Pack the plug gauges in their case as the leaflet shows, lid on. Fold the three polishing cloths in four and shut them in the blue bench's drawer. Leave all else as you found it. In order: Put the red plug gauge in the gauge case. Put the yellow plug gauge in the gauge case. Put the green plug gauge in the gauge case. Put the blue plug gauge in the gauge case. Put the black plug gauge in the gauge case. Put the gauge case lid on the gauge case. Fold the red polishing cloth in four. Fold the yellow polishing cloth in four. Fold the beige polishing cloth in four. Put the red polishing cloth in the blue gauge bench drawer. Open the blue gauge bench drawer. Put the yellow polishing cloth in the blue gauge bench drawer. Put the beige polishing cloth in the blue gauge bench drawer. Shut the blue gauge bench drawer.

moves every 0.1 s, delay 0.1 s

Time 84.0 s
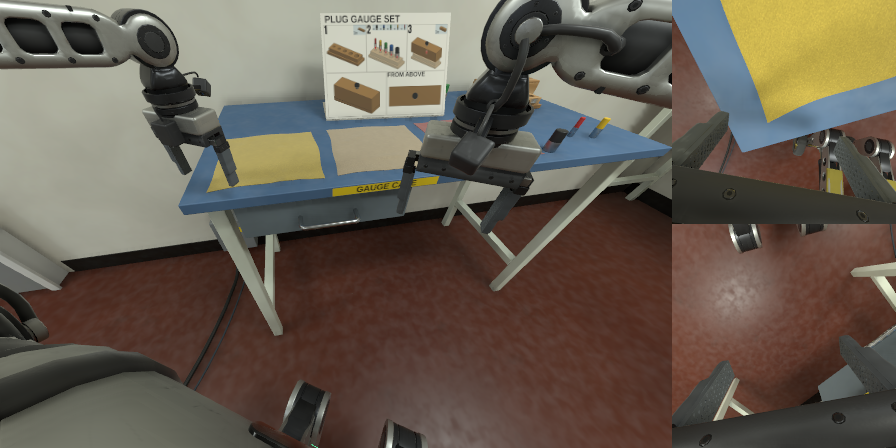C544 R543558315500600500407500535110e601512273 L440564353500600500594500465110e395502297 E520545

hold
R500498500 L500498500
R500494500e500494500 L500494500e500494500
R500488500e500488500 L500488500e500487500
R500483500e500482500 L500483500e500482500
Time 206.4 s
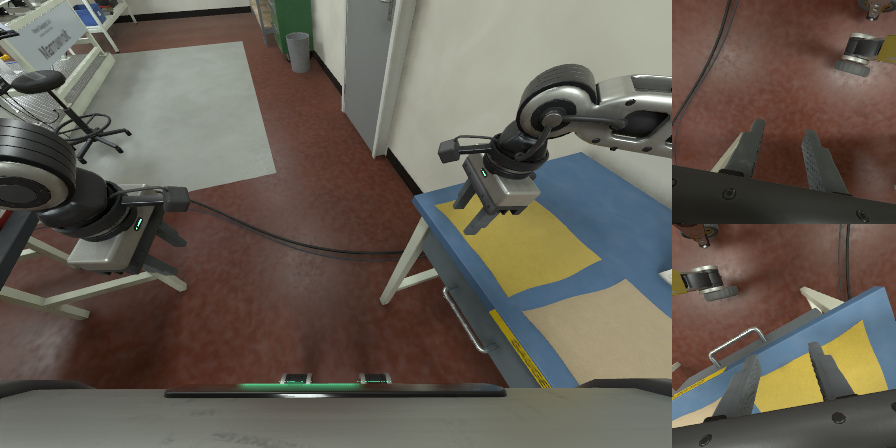C553 R565586318500600500499500600050e623524275 L435587300500599511501511401040e374527255 E500554

B513499427
B513499424
L500500501 B514499422
B514499420
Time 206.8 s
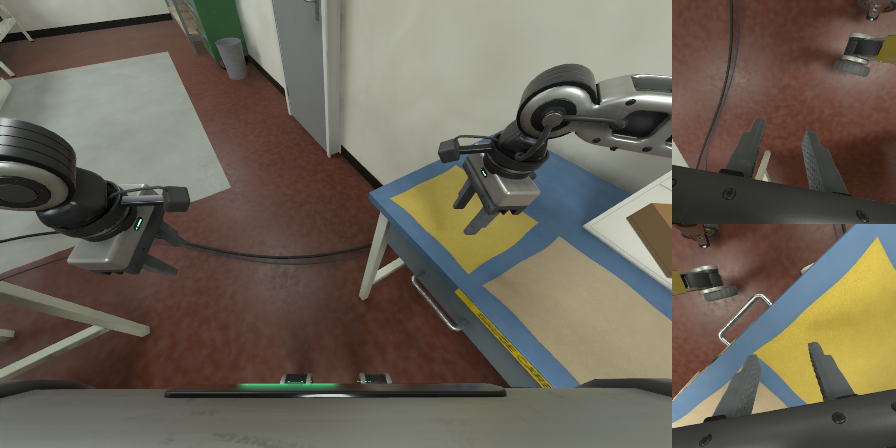C553 R565586318500600500499500600050e623524275 L435587300500599511501511401040e374527255 E500554

B514499419
B514499418
B515499418
B515499418
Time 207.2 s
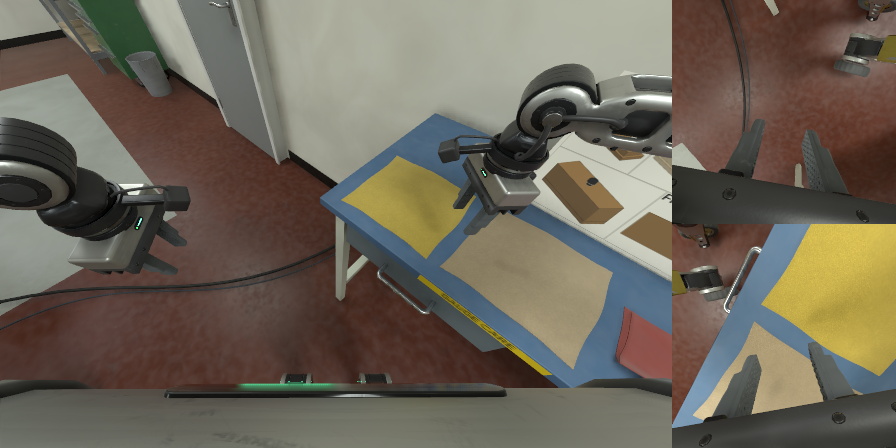C553 R565586318500600500499500600050e621524278 L435587300500599511501511401040e373527250 E500554

B514499419
B513499421
B513499423
B513499426
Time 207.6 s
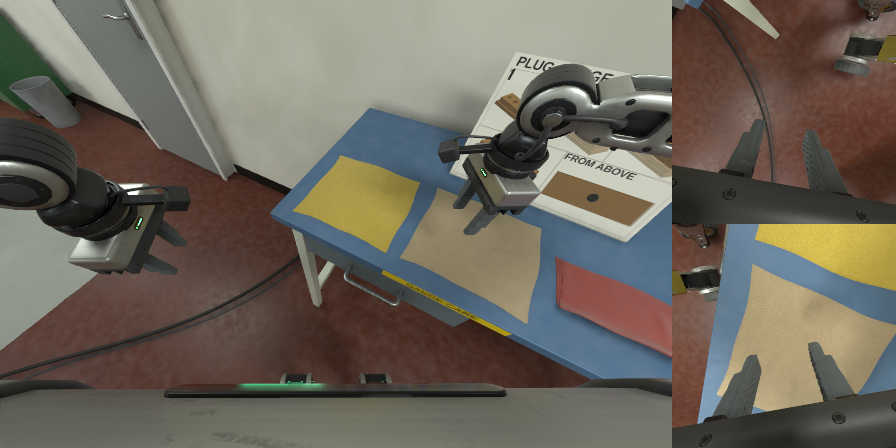C553 R565586318500600500499500600050e621524278 L435587300500599511501511401040e373527251 E500554

B513499429
B512499432
B511499436
L500500499 B511500440
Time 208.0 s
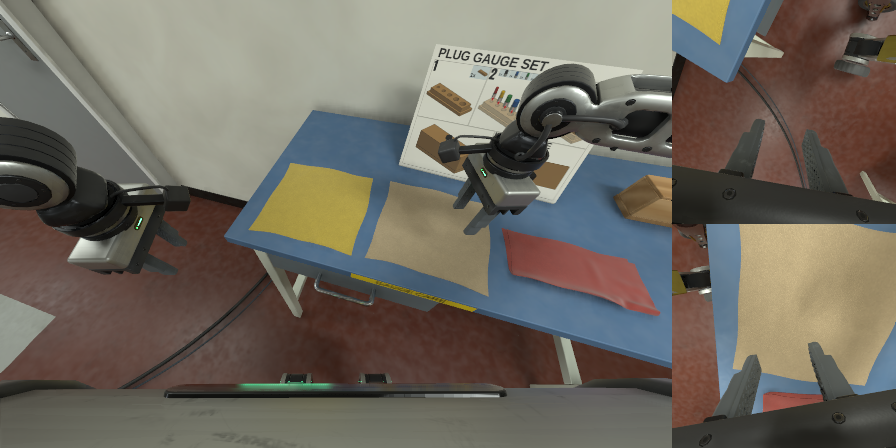C553 R565586318500600500499500600050e622524278 L435587300500599511501511401040e374527252 E500554

B510500445
B509500451
B507499457
R500500500 B506499463
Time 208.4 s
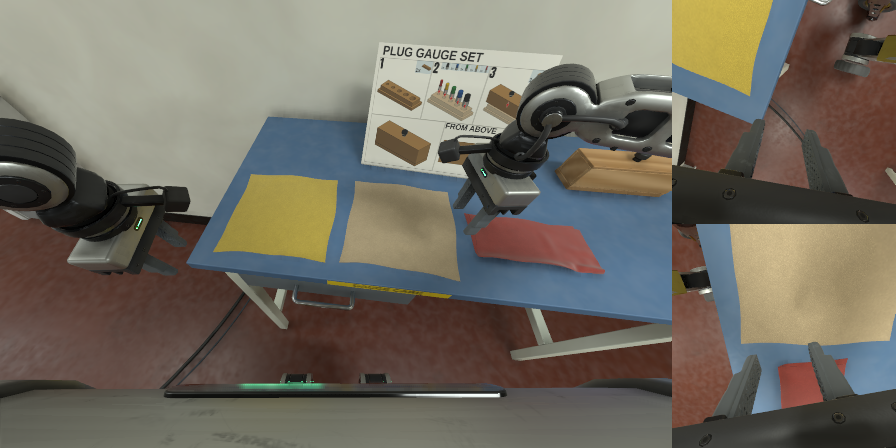C553 R565586318500600500499500600050e622524277 L435587300500599511501511401040e374527253 E500554

B505500469
L499500500 B505500475
R499500500 B504500482
R499500501 B502500489
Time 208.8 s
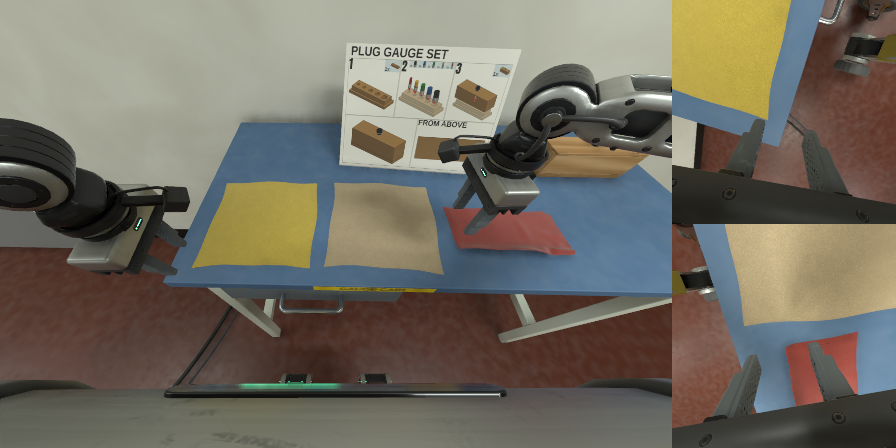C553 R565586318500600500499500600050e622524276 L435587300500599511501511401040e374527254 E500554

L500500499
hold
hold
hold
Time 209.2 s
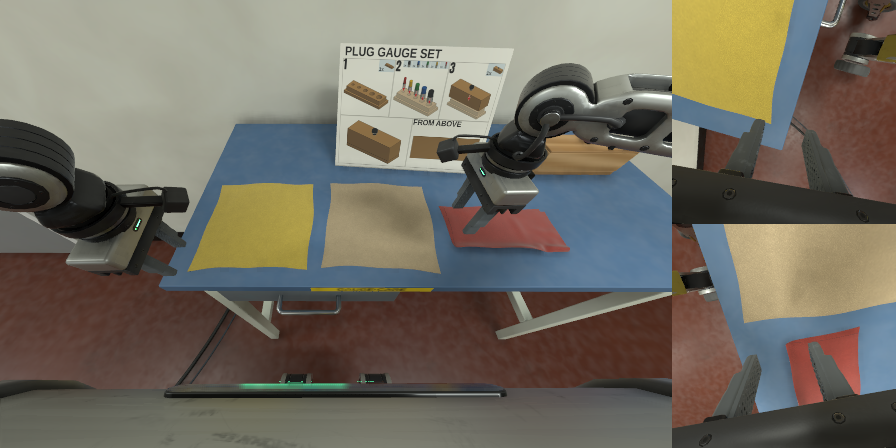C553 R565586319500600500499500600050e623524276 L435587300500599511501511401040e374527255 E500554

R494501502 L500501504
R486501504 L499503508499500500504
R476503507 L499505512
R468505508 L499507516499500500500
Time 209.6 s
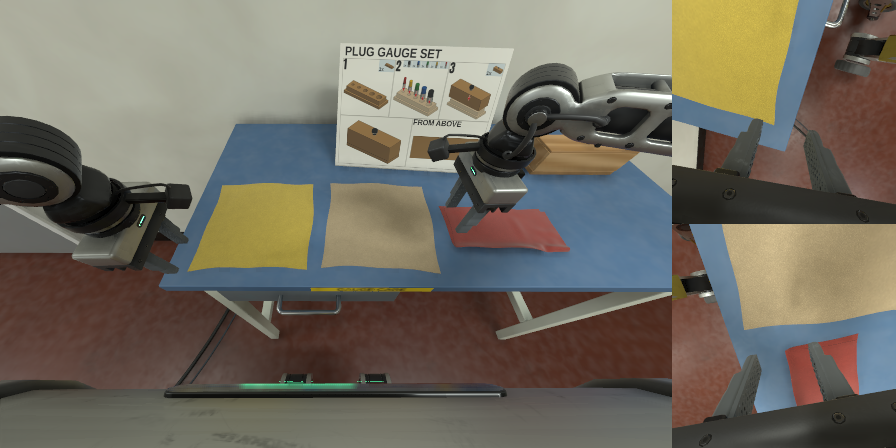C553 R561587320500600500499500600050e621524279 L434588302500600510501510401044e374527256 E500554

R462505509 L498507519499501500500
R459505510 L497507521498501500500
R458505511 L497507521
R459506510e466499527 L498507521499500500504
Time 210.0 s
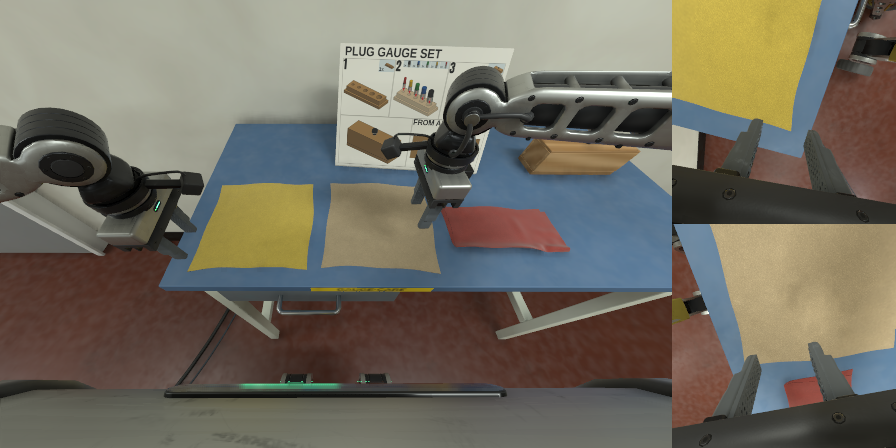C553 R543589324500600500499500600050e610524292 L434591311500600507501507400044e376528263 E500554

R459505509 L498508521499500500500
R458504509500501500500 L498508521498500499500e506498516
R458505510 L498507521e508498516
R459506512 L499507521499500500500
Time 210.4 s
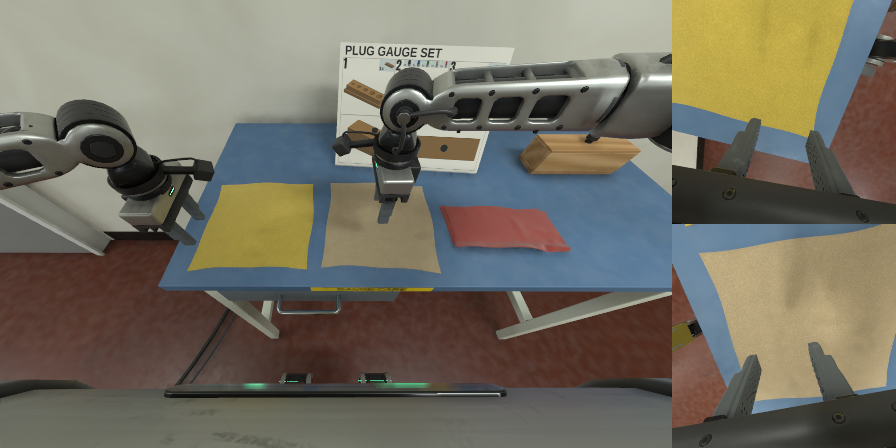C553 R525591329501600500500500600050e594524304 L433594320500600505501505400048e379528269 E500554

R460506512 L499508521
R460505511 L498507523499500500500
R461505511 L498507522498501500500
R461506512 L498507520498501500505
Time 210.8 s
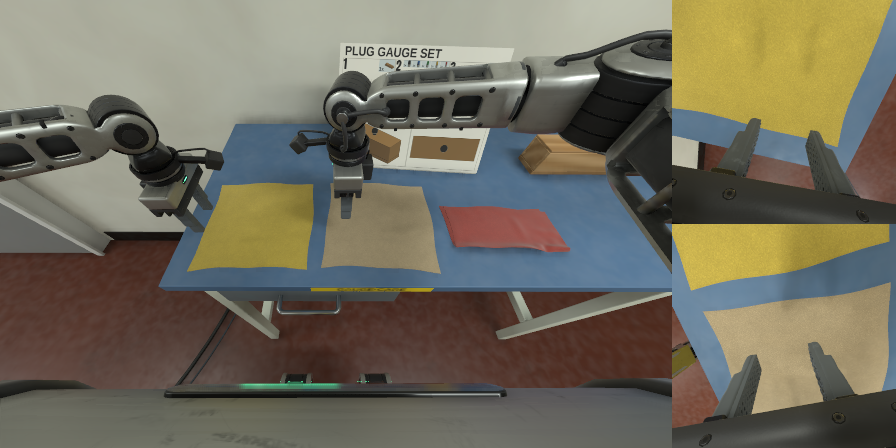C553 R507594334501600499500501600050e576527311 L432598330500600502500502400048e382529276 E500554

R461508511 L498509518
R462510509 L498511517499500500497
R465515505 L498514512
R469522502 L499517508
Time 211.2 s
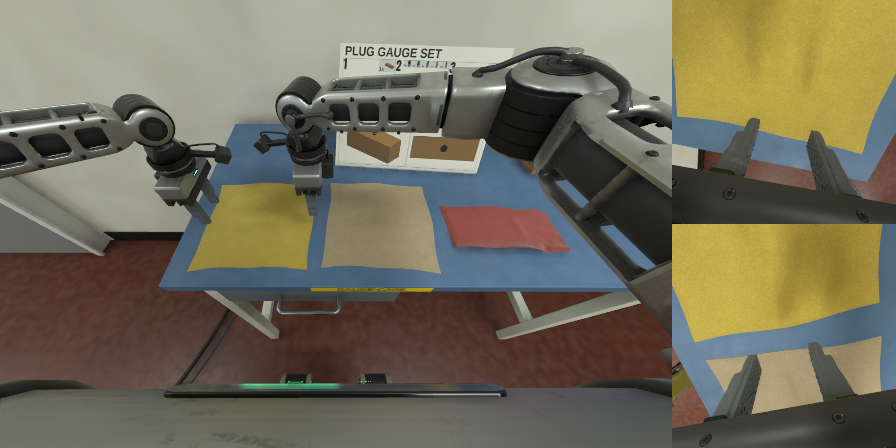C553 R490598339501600499500501600050e558530313 L432602338500600500500500400050e386531283 E500554

R478528500 L500519504
R486530500 L501519501
R494525501 L500515500
R498518501 L499510500
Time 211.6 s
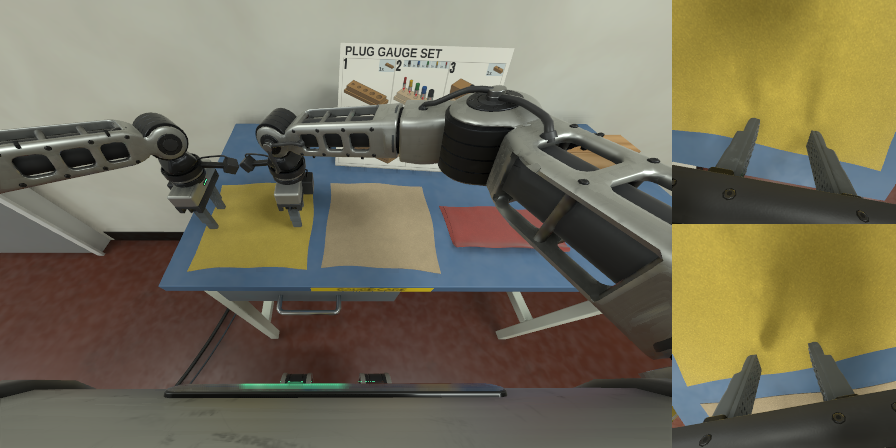C553 R481610339501600500500500600050e545537311 L432610339500600500500500400050e388534285 E500554

R500509500 L500505500
hold
hold
hold
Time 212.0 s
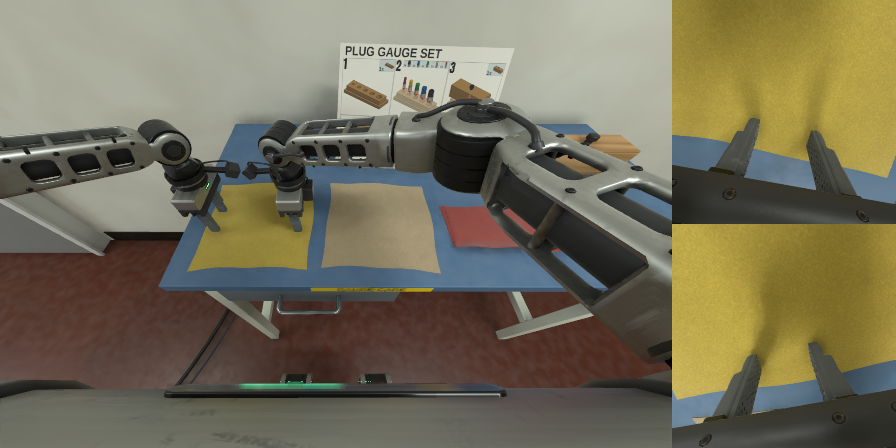C553 R481613339500600500500500600050e544540310 L431612339500600500500500400050e389535285 E500554

hold
R500502500 L500501500
R500503500 L500503500
R500503500 L500504500
R500504500500500500490 L500503500500500500490
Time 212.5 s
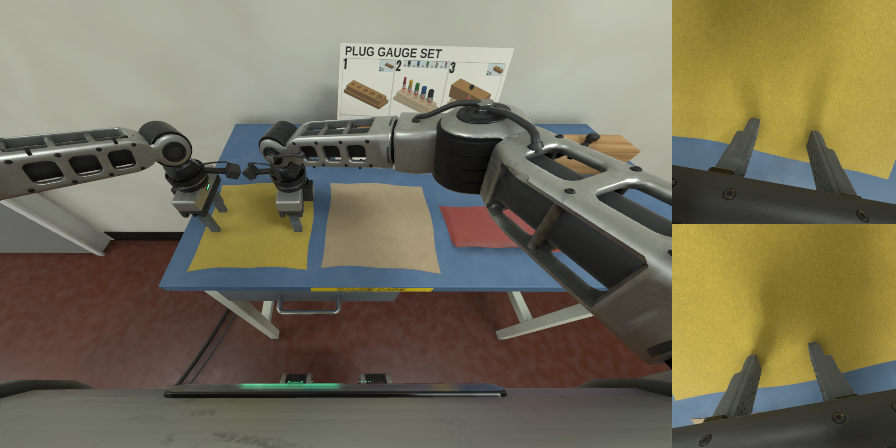C553 R481614339500600500500500600050e544540310 L431613339500600500500500400050e389535285 E500554

hold
L500501500
L500502500
R500503500 L500503500
L500504500
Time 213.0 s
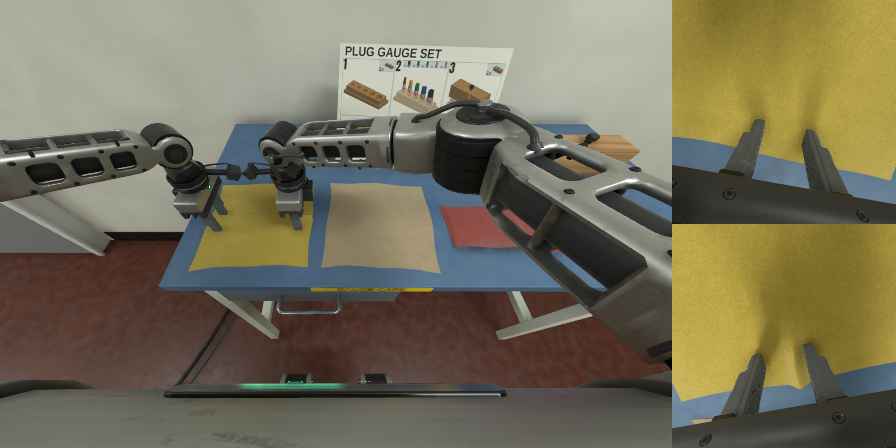C553 R481614340500600500500500600040e544540310 L431614339500600500500500400040e389536286 E500554

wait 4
R500504500 L500503500
hold
hold
R500503500
L500504500
hold
L500503500
hold
R501504500
L500504500
R500503500
hold
R500504500 L500503500
hold
hold
L500504500
R500503500
hold
L500503500
R500504500
hold
L500504500
R500503500
hold
hold
R500504500
L500503500
hold
hold
R501503500 L500504500
hold
hold
R500504500
L500503500
hold
L500504500
hold
hold
R500503500
L500503500
R500504500500500500490 L500503500500500500490
L500504500
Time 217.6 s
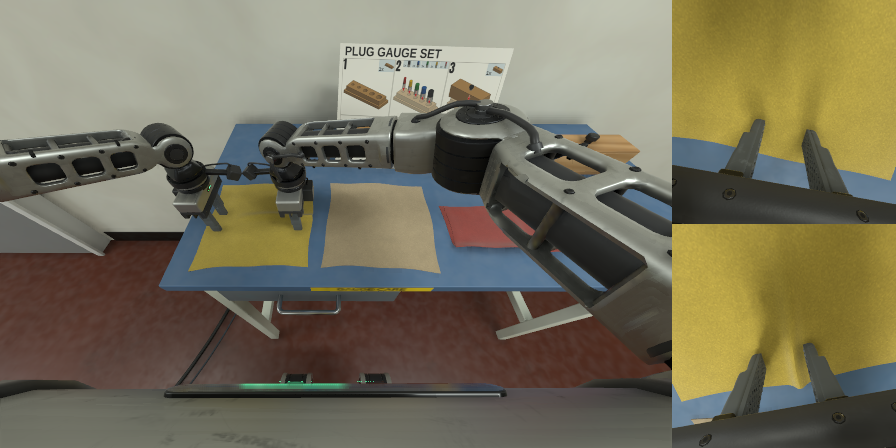C553 R481614339500600500500500600040e544540310 L431614339500600500500500400040e389536286 E500554

hold
R501503501
hold
R501504500
L500503500
hold
L500504500
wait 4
L500503500
hold
L500504500
R501503501
hold
R501504500
L500503500
hold
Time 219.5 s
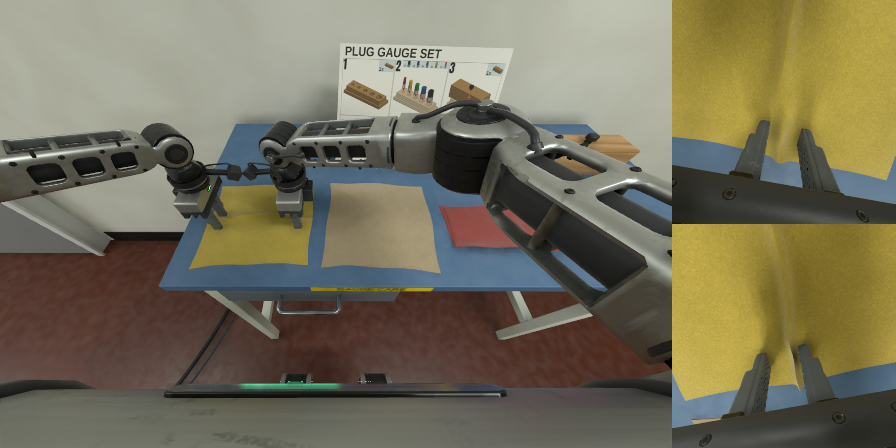C553 R481614340500600500500500600030e544541310 L431614339500600500500500400030e389536286 E500554

L500504500
hold
hold
hold
hold
L500503500
hold
L500504500
R501503501
hold
R501504500
L500503500
hold
L500504500
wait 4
L500503500
hold
L500504500
R501503500
hold
R501504501
L500503500
hold
L500504500
hold
R501503500
R501503500500500500490 L500504500500500499490
R501504501
L500503500
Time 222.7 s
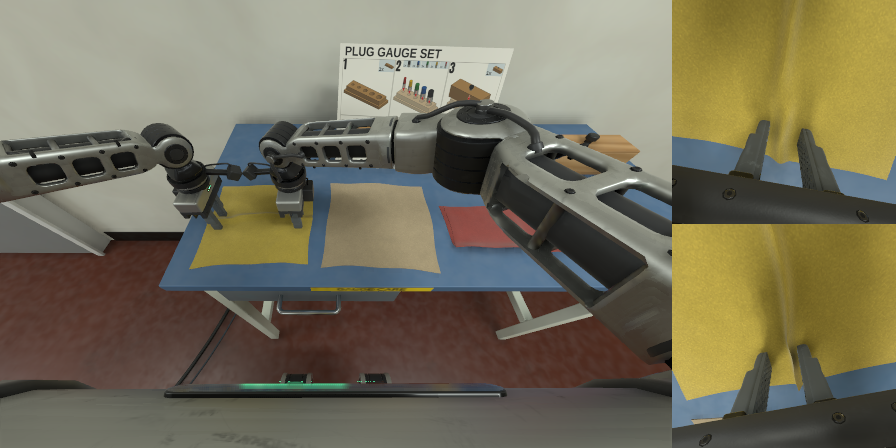C553 R481614339500600500500500600020e544540310 L431614339500600500500500400026e389536285 E500554

R500504500500500499497
L499504500
hold
R501503500
